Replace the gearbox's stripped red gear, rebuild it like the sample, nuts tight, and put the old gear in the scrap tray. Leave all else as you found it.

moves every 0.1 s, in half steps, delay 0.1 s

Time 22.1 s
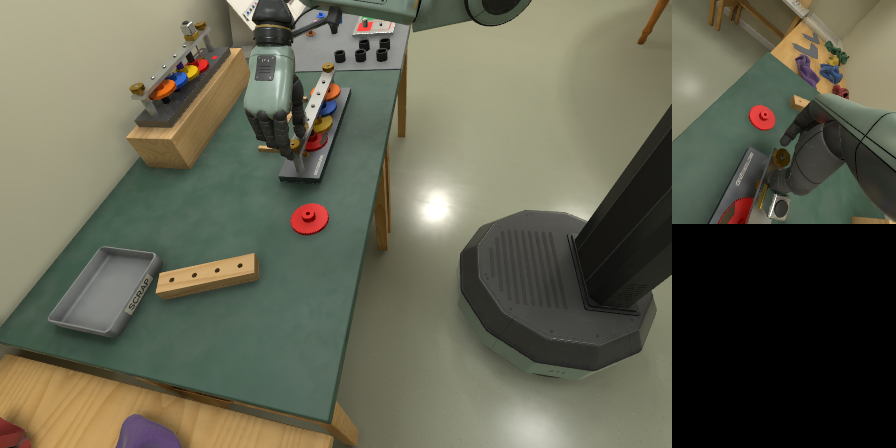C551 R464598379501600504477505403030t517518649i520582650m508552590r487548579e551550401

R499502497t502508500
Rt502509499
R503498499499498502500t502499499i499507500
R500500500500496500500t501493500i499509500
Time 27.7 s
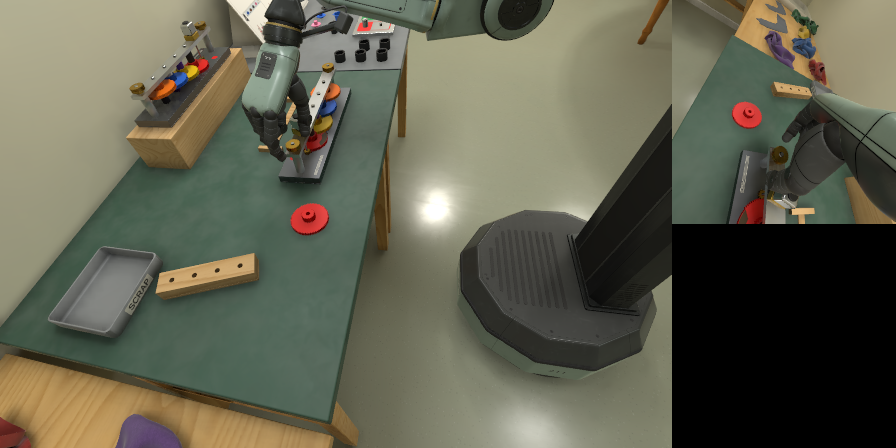C551 R463598381502600504443504418035t520518649i519591650m508552590r487548579e559557400

Rt499504500i500495500
Rt499504500i500495500
Rt500504500i501495500
Rt500504500i501494500
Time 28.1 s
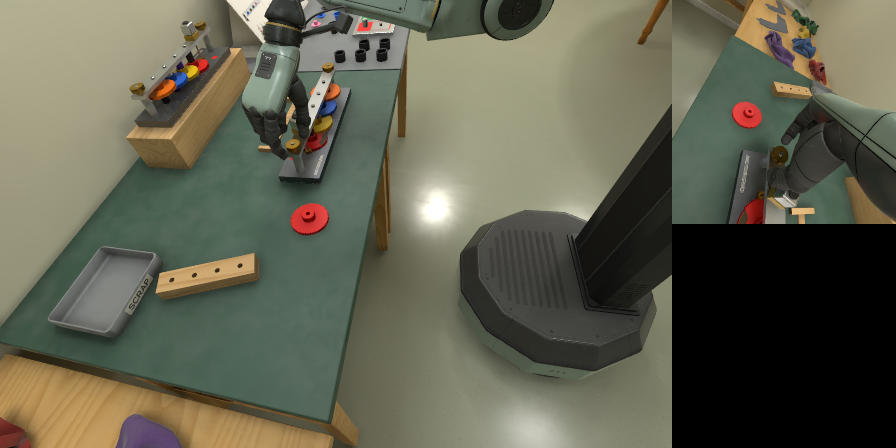C551 R463598381502600504443504418026t520523649i520585650m508552590r487548579e559557400

Rt500504500i501494500
Rt499504500i500495500
Rt499505500i500495500
Rt499505500i500495500
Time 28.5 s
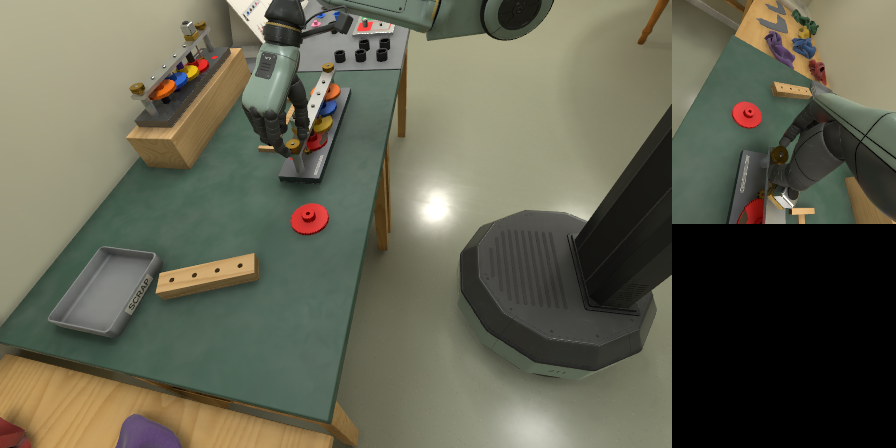C551 R463598381502600503443504418018t520528649i521578650m508552590r487548579e559557400

Rt500505500i500499500
Rt500505500
Rt500505500
Rt501502499i501495499
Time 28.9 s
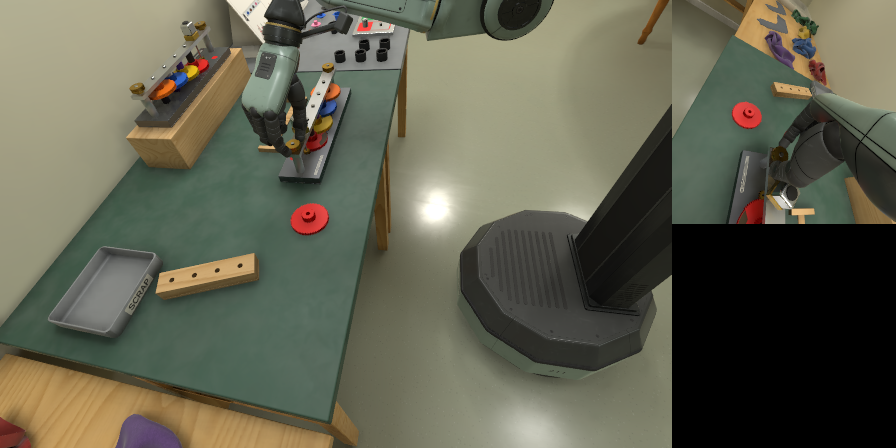C551 R463598381502600503443504418012t519534649i521577651m508553590r487548579e559557400

Rt501505498i501491498m500500498r500501498
R498500499t501509498i502487497m500499496r500500496
Rt501510498
Rm500500496r500500497
Rm500500496r500500497
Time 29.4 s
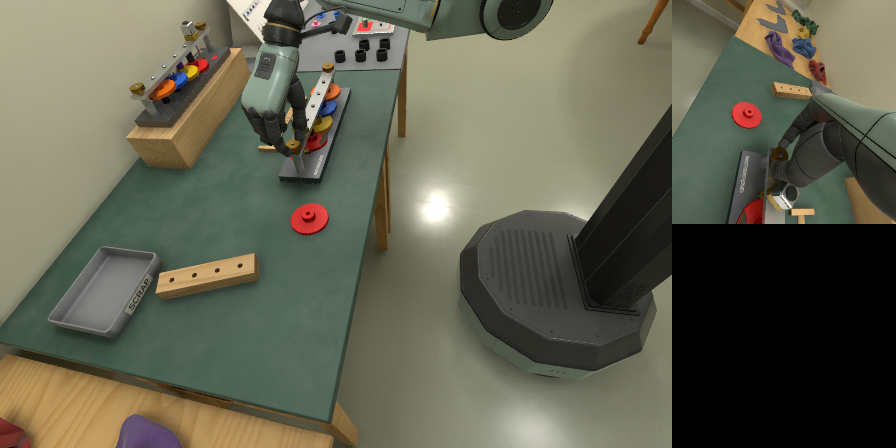C551 R463598381502600503443504418010t520534649i521575650m508552587r487548576e559557400

Rm500500496r500500497
Rm500500496r500501497
Rm500500496r500501497
hold
